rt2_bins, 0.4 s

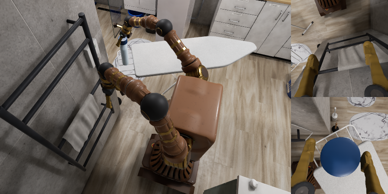R 625 -487 1087, 38 -10 -92, -25 -97 0, 100. L 427 62 1213, 0 0 -100, 0 100 0, 100. Camera 104 487 2017, 18 -50 -85, -94 -33 0

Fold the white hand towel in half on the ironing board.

0 114 134 163 127 128 132 0 130 132 126 123 127 133 0
